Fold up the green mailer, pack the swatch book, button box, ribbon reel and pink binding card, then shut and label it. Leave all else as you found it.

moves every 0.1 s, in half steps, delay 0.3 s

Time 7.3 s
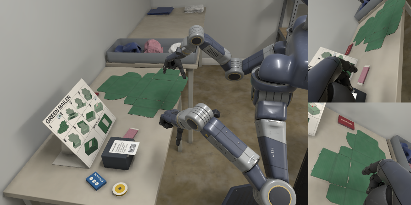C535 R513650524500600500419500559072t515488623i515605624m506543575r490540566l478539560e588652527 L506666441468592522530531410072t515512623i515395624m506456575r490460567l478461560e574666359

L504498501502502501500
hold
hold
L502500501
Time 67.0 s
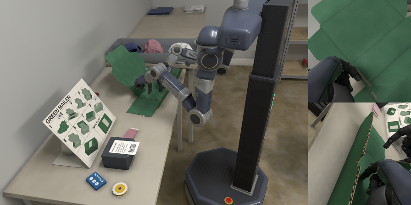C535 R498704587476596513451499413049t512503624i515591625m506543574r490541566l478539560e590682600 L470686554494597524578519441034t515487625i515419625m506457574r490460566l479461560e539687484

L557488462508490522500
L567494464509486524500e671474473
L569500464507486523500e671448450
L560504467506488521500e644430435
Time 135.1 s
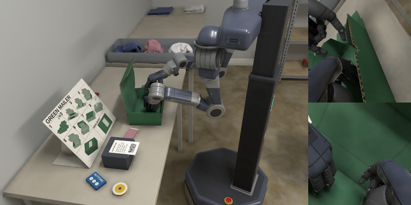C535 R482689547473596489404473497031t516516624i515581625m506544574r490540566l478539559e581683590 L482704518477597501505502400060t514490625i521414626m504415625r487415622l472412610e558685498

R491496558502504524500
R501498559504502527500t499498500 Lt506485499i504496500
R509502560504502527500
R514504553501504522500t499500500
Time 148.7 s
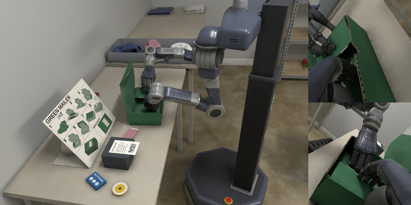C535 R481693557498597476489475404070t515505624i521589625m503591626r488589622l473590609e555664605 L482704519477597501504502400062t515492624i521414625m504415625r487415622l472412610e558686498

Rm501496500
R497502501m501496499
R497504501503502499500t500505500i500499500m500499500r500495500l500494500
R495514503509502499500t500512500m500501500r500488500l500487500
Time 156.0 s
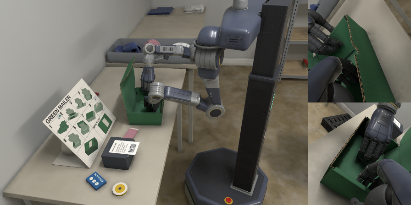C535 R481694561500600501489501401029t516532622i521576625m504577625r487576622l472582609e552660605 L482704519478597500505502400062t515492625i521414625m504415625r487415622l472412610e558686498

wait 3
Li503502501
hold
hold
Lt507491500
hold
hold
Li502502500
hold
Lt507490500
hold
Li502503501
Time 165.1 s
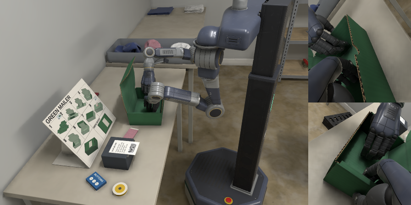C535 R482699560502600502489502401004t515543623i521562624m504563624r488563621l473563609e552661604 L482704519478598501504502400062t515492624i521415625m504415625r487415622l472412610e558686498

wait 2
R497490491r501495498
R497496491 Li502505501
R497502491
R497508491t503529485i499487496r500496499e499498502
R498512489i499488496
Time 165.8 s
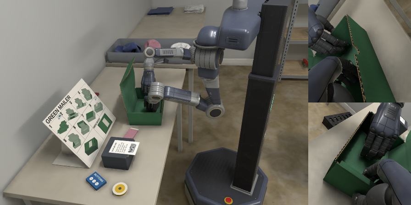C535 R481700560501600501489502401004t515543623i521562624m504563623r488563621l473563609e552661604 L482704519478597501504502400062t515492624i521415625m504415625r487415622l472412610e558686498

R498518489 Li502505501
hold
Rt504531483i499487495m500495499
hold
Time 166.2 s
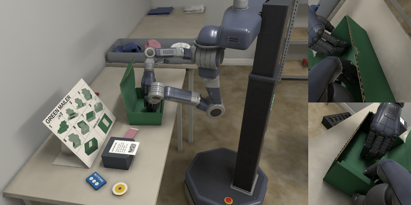C535 R481700560500600501489501401004t515543623i521561624m504562623r488562621l473563609e552661605 L482704519477597501505502400062t514492624i521415625m504415625r487415622l472412610e558685498

hold
Rt502517493i500493498m500498499r500498500
Rt501500500i501500500m500500499r500500501
Rt500499500i500502500m500502500r500502500l500502500 Lt508486500
Rt500499499i500503500m500503500r500503500l500504500
R496506492t500499499i500504500m500505500r500505499l500505500 Li502504500
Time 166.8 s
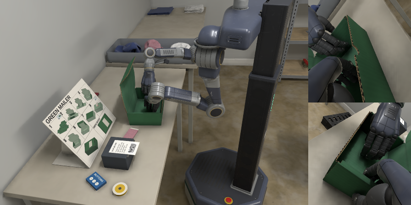C535 R481701560500600501489501401007t515540624i521561624m504562623r488562622l473562609e552661605 L482704519477597501505502400060t515491624i521415626m504415625r487415622l472412610e558685498

Rt500490500i500509501m500509501r500508500l500508500 Lt508487500
Rt500481500i500513501m500513502r500511500l500511500
Rt500480500i500509501m500509502r500508501 Lt508488500
Rt500490500i500503500m500502501r500504500
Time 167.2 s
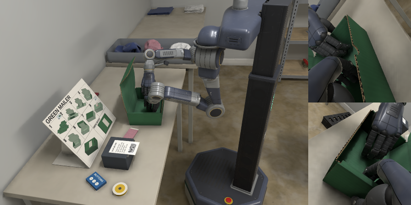C535 R481702559501600501489501401023t515531624i521569625m504570624r488570621l473571609e552662604 L482704519478597501505502400060t515490625i521415625m504415625r487415622l472412610e558685498

Rt500498500 Lt508489500
hold
hold
R498492499 Lt508489500
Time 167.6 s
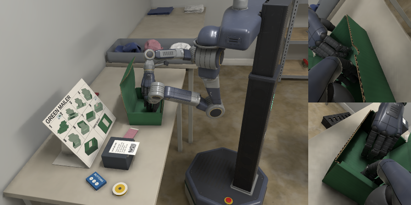C535 R481702558501600501489501401042t515518624i521575625m504575625r488576621l473577609e552662604 L482704519478597500505501400060t515490625i521415625m504415625r487415622l472412610e558685498

R498478499
R499462502 Lt508490500
R504446501
R504438501 Li502505501
R498442506
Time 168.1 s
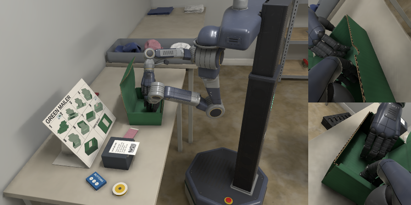C535 R481697559501600501489501401042t515518624i521575625m504575625r488576621l473577609e552661605 L482704519478597500505501400060t515491625i521415625m504415625r487415622l472412610e558685498

R489454515 Lt508491500
R478468526
R479482525
R489494513
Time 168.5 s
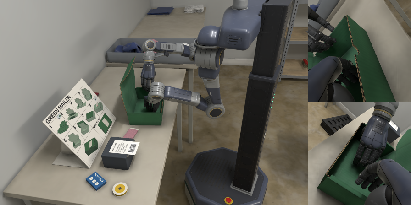C535 R481684560500600501489501401042t515518624i521575625m504575625r488576621l473577609e549656607 L482704519478597501505502400060t515491625i521415626m504415625r487415622l472412610e558685498

Lt507491500
R498502499
Li503504501
R499506502
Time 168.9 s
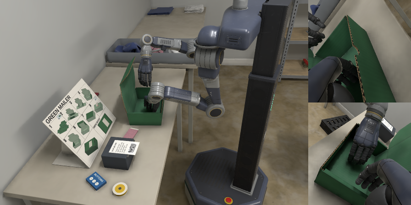C535 R479682564501600501489501401042t515518624i521575625m504575625r488576621l473577609e547654607 L482704519478597501504502400061t515491625i521416626m504415625r487415622l472412610e558685498

R501516511 Li503503501
R500522513
R498522506 Lt507492500i502503500
R498524499
R498532499i500501501m500501500
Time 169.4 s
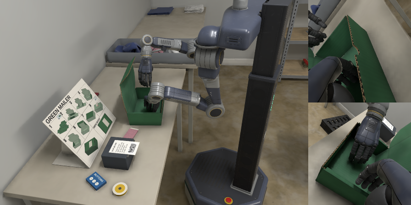C535 R479684566501600501489501401042t515518624i521574625m504575625r488576621l473577609e549655608 L482704519478597501505502400061t515491624i521416626m504415625r487415622l472412610e558685498

R497534501
R499534504m499503501
R499532504505500497500i500503502 Lt507493500
Ri500504502m499504502
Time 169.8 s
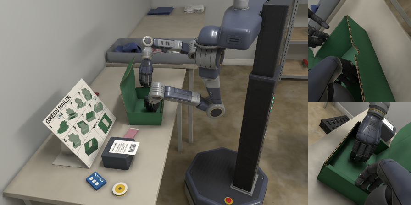C535 R479685565500600498489498401040t515518624i521573624m504573624r488576621l473577609e549655607 L482704519477597501505502400060t515491624i521415625m504415625r487415622l472412610e558685498

hold
R499518504t500495500i500510501m500509501r500505500l500506500
R498492506i500512501m500510501
R504470520i500511501m500510501e498484518 Lt507493501
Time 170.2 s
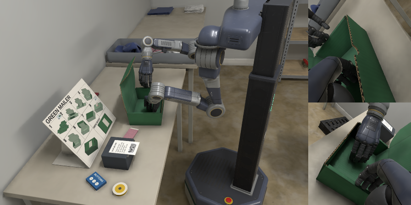C535 R479685565499600497489497401041t515518624i521574625m504574625r488576621l473577609e549656607 L482704519477597501505502400061t515491624i521415625m504415625r487415622l472412610e558685498

R512458546503502499500i500502500m500502500
R514466558494510498500i500496499m500497499 Lt507493501i503502501
R508478545484520497500
R503488528481522494500m500497500
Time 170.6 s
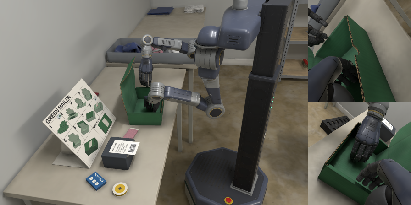C535 R481679571501600500488500401057t515513624i521585626m504585626r488580621l473583609e550653611 L482704519478597501505502400061t515491624i521416625m504415625r487415622l472412610e558686498

R499492516483520494500i500499500
R497494508485520495500
R498494506483522494500 Lt507493500i502501500
R496494505480524496500
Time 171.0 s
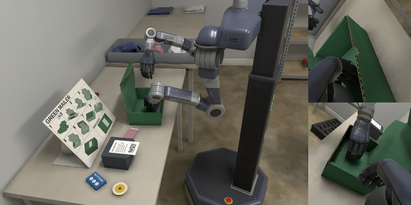C535 R482676578503599488475489404053t515513624i521581625m504581625r488580621l473583609e554656614 L482704519478597501505502400061t515492625i521416625m504415625r487415622l472412610e558685498

R497494503480524496500
R497492503481526494500 Li502501501
R495494503479526493500
R492496504481524494500
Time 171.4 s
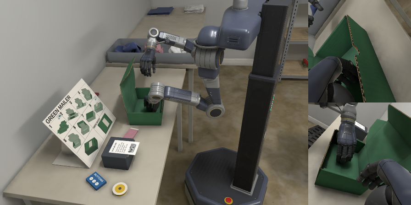C535 R482674579503596472456476414052t515513624i521580625m504580625r488581621l473583609e559661614 L482704519478597500505502400061t515492624i521416625m504415625r487415622l472412610e558685498

R490498505483524494500
R488498504484524492500 Li502500501
R486498504482524490500
R479498506483528488500
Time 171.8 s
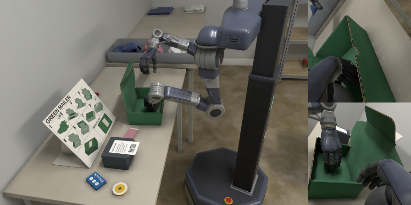C535 R481672580501591459441468426052t515513624i521580625m504580625r488581621l473583609e563665612 L482704519478597501505502400061t515491624i521416625m504415625r487415622l472412610e558685498

R473502506482530485500
R465506505482530484500e503504497
R458512507485530482500
R453512507487528481500
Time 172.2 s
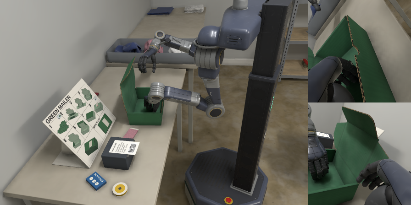C535 R478671580498585447424464445052t515513624i521580625m504580625r488581621l473583609e565668610 L482704519478597501504502400061t515491624i521416626m504415625r487415622l472412610e558685498

R450510504490526480500
R450508504490526480500 Li503499500
R451510507490528480500
R451510507490528480500
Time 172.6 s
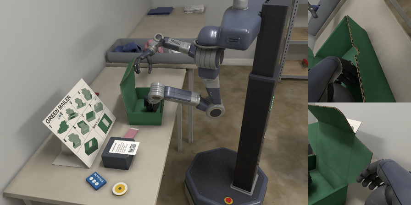C535 R468673582498578438410471467052t515513624i521580625m504580625r488581621l473583609e562666610 L482704519478597501504502400061t515491624i521416626m504415625r487415622l472412610e558685498

R452510505490526480500
R451508507490526480500
R452510505489526482500 Lt506494501
R454510497491522484500 Li502500501
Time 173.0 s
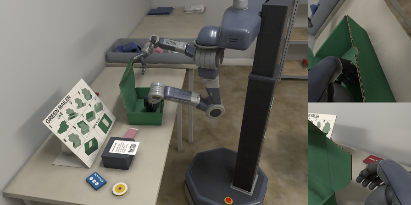C535 R458675583497573432402485489052t515513624i521580625m504580625r488581621l473583609e557662609 L482704519478597501505502400061t515491624i521415625m504415625r487415622l472412610e558685498

R455508485494516487500
R464506482496510492500
R482504490499506497500 Lt506494500i502499501
R494502498
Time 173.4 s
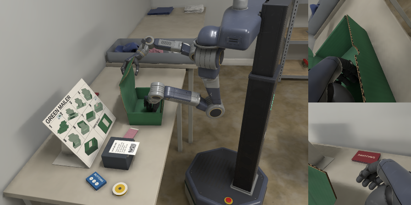C535 R446676582494568427400500508052t515513624i521580625m504580625r488581621l473583609e550657607 L482704519478597500505501400061t515491625i521415625m504415625r487415622l472412610e558685498

Lt506495500i502499501
hold
R498502487
R494504466
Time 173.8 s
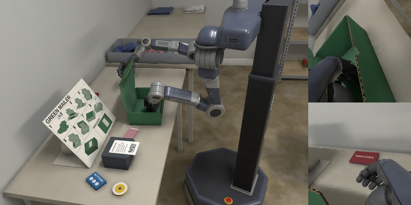C535 R444677581493568427401501511052t515513624i521580625m504580625r488581621l473583609e549657606 L482704519478597501505502400061t515491624i521415625m504415625r487415622l472412610e558685498

R498506457 Li502498501
R505504461
R518502472498502499500
R532500481e532528506
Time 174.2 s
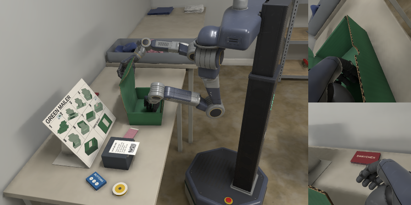C535 R444677577493568427401501510052t515513624i521580625m504580625r488581621l473583609e549658604 L482704519478597501504502400061t515491624i521416626m504415625r487415622l472412610e558685498

R544502489496500501500
R549506493494498500500 Li503498500
R546508490492498499500 Li503497500
R541512484491500501500t501496501
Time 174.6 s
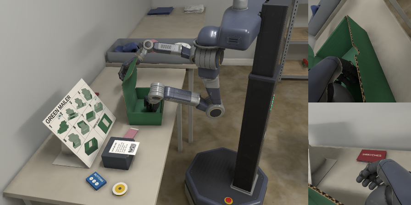C535 R451677571492566426401501511050t514515624i521580625m504580625r488581621l473583609e556664605 L482704519478597501504503400061t515491624i521416626m504415625r487415622l472412610e558685498

R534512475489500501500t500494501
R522508465485498499500t500491501
R508502458483498501500t500489501
R494496456482500502500t500489500
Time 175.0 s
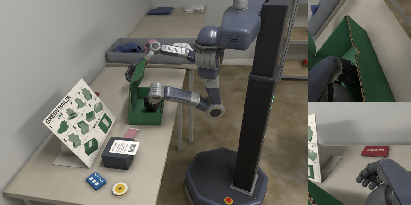C535 R460678568491561421401500512045t515520624i521580625m504580625r488581621l473583609e564672603 L482704519478597501505502400061t515491624i521415625m504415625r487415622l472412610e558685498

R481494458483500501500t501492500
R469492460487500500500
R461494466491500501500t503499500
R458498473491500501500t504502500
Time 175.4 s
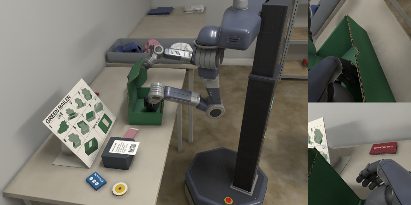C535 R460678560491551415401501511055t513510624i521580625m504580625r488581621l473583609e565673599 L482704519478597501505502400061t515491624i521415625m504415625r487415622l472412610e558685498

R456500479491502501500t504504500 Li502497500
R453504482t504506500
R462506487t504506500
Rt504507500
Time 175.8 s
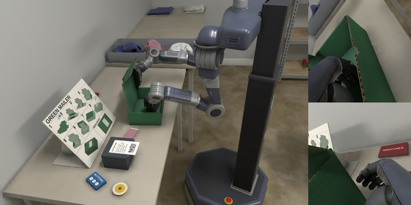C535 R451676553491544411401501510058t514507624i521580625m504580625r488581621l473583609e558670597 L482704519478597501505502400061t515491624i521415625m504415625r487415622l472412610e558685498

R506500502503502499500t503508500
R531498508507500498500t503509500 Lt507495501
R543498517511500499500t501507500
R539498528509502499500t500506500
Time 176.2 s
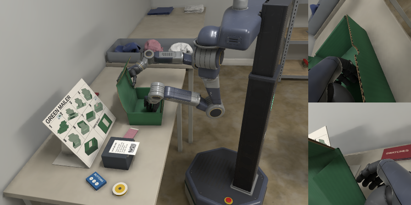C535 R447676552491544410401501510057t516509624i521580625m504580625r488581621l473583609e555668596 L482704519478597500505502400061t515491624i521415625m504415625r487415622l472412610e558685498

R528500537e527510520 Li503498501
R516502546t499502500
R504504550
R491504552t498497500
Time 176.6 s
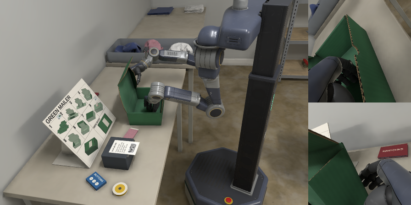C535 R455675557490549413401501511049t517516624i521580625m504580625r488581621l473583609e562671599 L482704519478597500505501400060t515490625i521414625m504415625r487415622l472412610e558685498

R487504538t498496500 Lt507496500i502498501
R492504516
hold
Lt506496501
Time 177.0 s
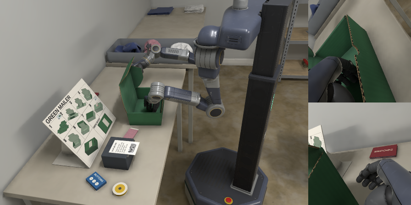C535 R456676567491549413401501511049t516516624i521580625m504580625r488581621l473583609e561670602 L482704519478597500505502400060t515491625i521415625m504415625r487415622l472412610e558685498

hold
R506502500t500495500i500505500m500505500r500505500l500505500 L496524499t503494501i501503500m500504500r500504500l500504500
R545504498l500503500 L494496498t501495500i500504500e488508466
R585504497t500496500i500504500r500504500l500502500 L492460499t501496500l500503499e465512429
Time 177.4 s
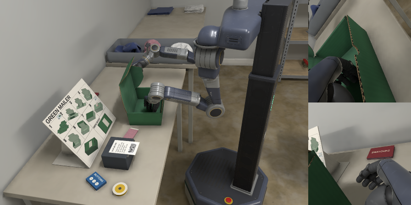C535 R456676568491549413401501511052t515514624i521580625m504580625r488581621l473583609e561670602 L482704519478597501505502400061t515491625i521415626m504415625r487415622l472412610e558685498

R606500500l500501500 L496420499t499501500i500500499e440506402
R608498498504496501500 L505404491502498501500t500487498i500507499m500505499l500501500
R598498491513488504500 L501416484508496496500t500499500i500501500m500501500
R580498483521484507500 L492436474513492492500t500490499i500506500m500502500
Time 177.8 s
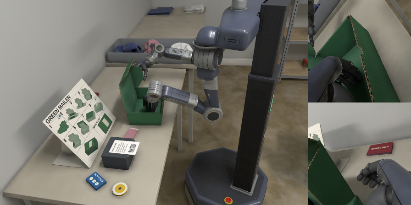C535 R471677569490549413401501512061t515509624i521585625m504585625r488586621l473587609e575678600 L480695519479598500505501400053t515487625i521418625m504419625r487419622l472417609e551687484

R546500482521484507500 L487456458517486487500t500506500i500498500m500498500
R522500484519484506500 L486472442520482484500i500498500m500498500
R513498485518484508500 L486482436523480482500t500507500
R510496482520484509500 L486486436523480482500
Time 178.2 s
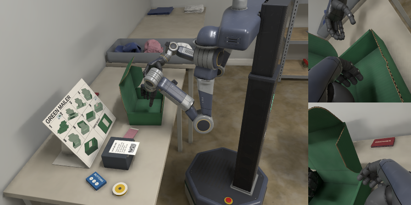C535 R488677566495559420400496503062t515508624i521585625m504585625r488586621l473588609e585683595 L479680513484599507512509401043t515480624i521423625m504421625r487419622l473417609e539685468

R511498480525484508500 L487488439523480482500
R511498480527482509500 L488486441523480482500
R507498479526480511500 L490484442523480482500
R508498477526480511500 L491484440523480482500e501492477
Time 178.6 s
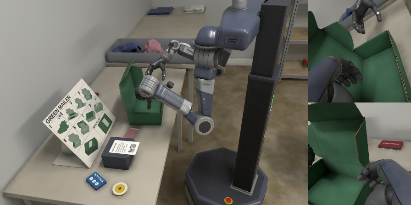C535 R490677563500570428401491492062t515508624i521585625m504585625r488586621l473588609e583682597 L476677501494597522527522406052t515487624i521420625m504420625r487419622l473417609e539684465

R508500477528480511500 L490486442523480482500e500492475
R508498477528480511500 L486486447520480484500
R508498477528482511500 L479490455519478481500
R508498477528482511500 L472496465517476480500
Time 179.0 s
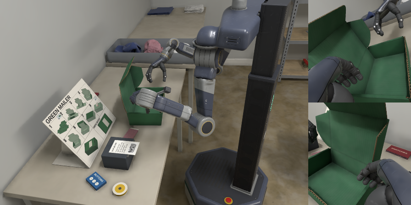C535 R491677559503583445404487475062t515508624i521585625m504585625r488586621l473588609e579680600 L474673489503592539545534417052t515487624i521420625m504419625r487419622l473417609e538682460

R508498477528480510500 L468500477513476481500
R509498480528480511500 L465502486509476480500
R510498478528480511500 L462504494509474480500
R510498478526480511500 L461506497507474479500
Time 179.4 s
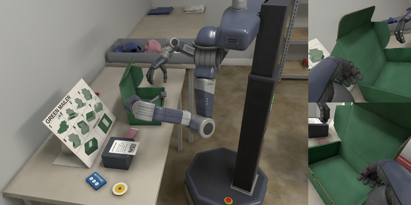C535 R492677555502594465411486458062t515508624i521585625m504585625r488586621l473588609e574677602 L468671480508584553563537432052t515487624i521420625m504419625r487419622l473417609e536681457

R508498477524482510500 L458506501505474479500
R505498479524482510500e475482511 L454506504507474479500
R504500480522482510500 L454508504507474479500
R502502482518482508500 L456510504505474479500
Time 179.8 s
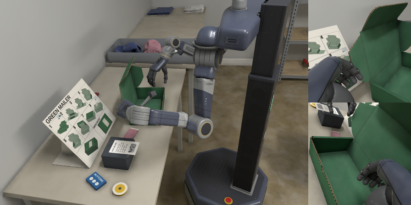C535 R494677551498599485419490442062t515508624i521585625m504585625r488586621l473588609e569675603 L459672478511579560581529448052t515487624i521420625m504419625r487419622l473417609e534680456

R501504479518480508500 L457508502505472479500
R497506478518476508500 L457508502507472479500e488492492
R487508475516468508500 L457508502507474479500
R480512472513464506500 L459508503506476481500
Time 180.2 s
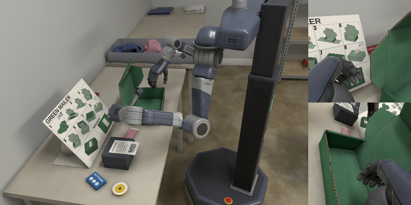C535 R493678546491600503431496428062t515508624i521585625m504585625r488586621l473588609e564671604 L447674479511574567594514470052t515487624i521420625m504419625r487419622l473417609e530678455

R470516475507464504500 L458508518505482485500
R465518480501464503500 L463506528503488491500
R468524483499468502500 L480502521
R475536485498474499500 L497500508500496500500
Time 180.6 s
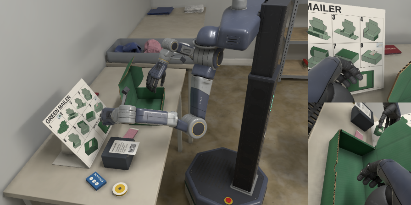C535 R489680541485598510449501414062t515508624i521585625m504585625r488586621l473588609e557666604 L438676480510569572599501486052t515487624i521420625m504419625r487419622l473417609e526676454

R486558491498484499500
R496574501499494502500
R502580501
R503572499
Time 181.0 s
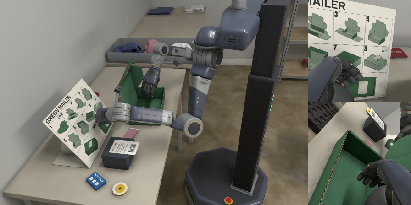C535 R482689537484598506470501405062t515508624i521585625m504585625r488586621l473588609e554664601 L434677484508568573600498490052t515487624i521420625m504419625r487419622l473417609e525676454

R503558497
R503540499
R503532503
Ri501503501
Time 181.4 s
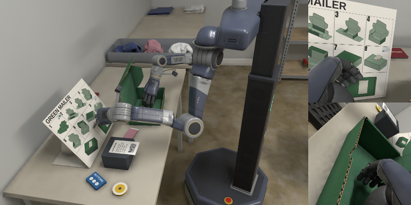C535 R481704536482598505471499404061t515508624i521583625m504585625r488586621l473588609e559669599 L434677484508568573600498490052t515487624i521420625m504419625r487419622l473417609e525676454

Ri501504501
R503532505i501505501
Rt502501501
Ri502506501
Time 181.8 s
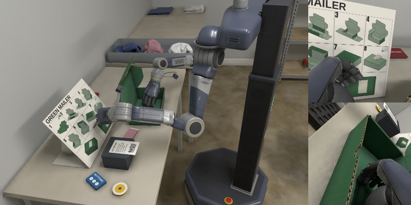C535 R481704536481598504471499404061t514507624i520582625m504585625r488586621l473588609e559669599 L435677484508568573600499490052t515487624i521420625m504419625r487419622l473417609e525676454

Ri502507501 L498498499
L496498501
Ri502508501 L496500501
hold
R503534503i501509501
